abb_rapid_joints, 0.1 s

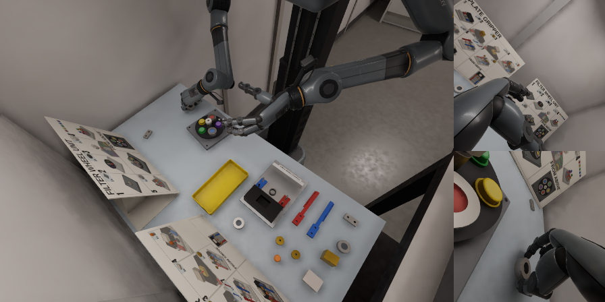R joints 7 28 -62 83 -28 -81 79, 430 -214 900, -6 -49 -87, 96 -26 9, 23, tips 17 19 124, 26 74 125, 6 44 75, -13 40 67. L joints -28 49 -18 131 -1 -9 135, 471 180 1231, 44 -89 -9, -84 -45 29, 96, tips 17 13 122, 29 -106 123, 6 -107 125, -18 -107 121. Torso joints 933. Camera 718 485 1643, -29 -44 -85, -77 64 -6
T_ROB_R: MoveAbsJ [6.8,27.9,-62.2,82.6,-28.5,-80.8,79.5], vmax, fine, tool0;
T_ROB_R: g_MoveTo 22.9;
T_ROB_R: Set_thumb [16.8,19.3,123.7];
T_ROB_R: Set_index [26.0,73.6,124.9];
T_ROB_R: Set_middle [5.6,43.8,74.9];
T_ROB_R: Set_ring [-13.1,40.2,66.7];
T_ROB_L: MoveAbsJ [-27.7,49.0,-18.1,130.5,-1.5,-9.2,134.9], vmax, fine, tool0;
T_ROB_L: g_MoveTo 96.0;
T_ROB_L: Set_thumb [16.8,12.6,122.0];
T_ROB_L: Set_index [29.1,-106.0,123.5];
T_ROB_L: Set_middle [5.6,-106.9,124.6];
T_ROB_L: Set_ring [-18.0,-107.0,121.0];
Set_torso [932.8];

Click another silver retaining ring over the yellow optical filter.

T_ROB_R: g_MoveTo 17.0;
T_ROB_R: Set_thumb [16.8,23.4,123.7];
T_ROB_R: Set_index [25.0,68.5,125.1];
T_ROB_R: Set_middle [5.6,43.8,74.3];
T_ROB_R: Set_ring [-13.1,40.3,66.6];
